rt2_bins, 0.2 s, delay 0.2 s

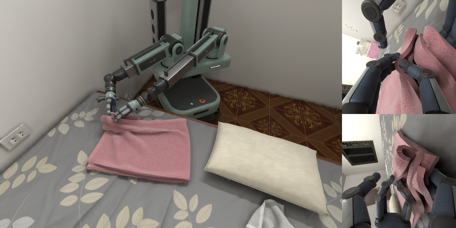R 362 -659 85, 93 -20 -31, -30 6 -95, 82, tips 0 -49 146, 12 50 147, -12 50 147. L 393 -638 89, 25 -94 -24, -46 10 -88, 0, tips 0 5 144, 12 -4 147, -12 -6 147. Camera 1068 -612 775, -63 28 -73, 39 92 1

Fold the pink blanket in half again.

0 127 128 126 128 128 128 104 128 129 128 128 127 128 128 127 128 125 130 128 129 125 124 255 128 128 128 128 128 128 128 128 128
